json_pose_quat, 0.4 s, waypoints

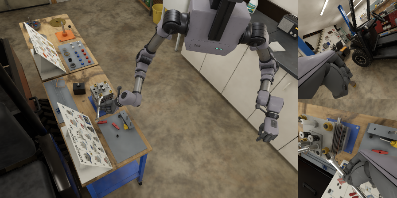R 301 -592 160, 24 -96 -14, -22 9 -97, 0, tips 16 41 123, 21 53 124, 5 50 125, -12 43 55, -28 40 51. L 436 359 270, 32 -14 -94, -94 9 -34, 0, tips 21 -44 80, 20 -47 125, 5 -44 74, -11 -40 66, -27 -37 60. Base. Camera 1048 -277 1256, -62 -1 -78, -12 99 9
{"right": {"position": [0.301, -0.592, 0.160], "rotation": [0.015, -0.163, 0.738, -0.654], "gripper": 0.000, "thumb": [0.016, 0.041, 0.123], "index": [0.021, 0.053, 0.124], "middle": [0.005, 0.050, 0.125], "ring": [-0.012, 0.043, 0.055], "little": [-0.028, 0.040, 0.051]}, "left": {"position": [0.436, 0.359, 0.270], "rotation": [0.075, -0.653, 0.736, -0.163], "gripper": 0.000, "thumb": [0.021, -0.044, 0.080], "index": [0.020, -0.047, 0.125], "middle": [0.005, -0.044, 0.074], "ring": [-0.011, -0.040, 0.066], "little": [-0.027, -0.037, 0.060]}, "base": [0.000, 0.000, 0.000]}

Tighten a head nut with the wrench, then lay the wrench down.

{"right": {"position": [0.302, -0.593, 0.158], "rotation": [0.027, -0.141, 0.713, -0.686], "thumb": [0.016, 0.044, 0.122], "index": [0.021, 0.050, 0.122], "middle": [0.005, 0.048, 0.124], "ring": [-0.012, 0.042, 0.057], "little": [-0.027, 0.039, 0.051]}, "left": {"rotation": [0.075, -0.654, 0.735, -0.163], "thumb": [0.021, -0.045, 0.081], "index": [0.021, -0.047, 0.125]}}
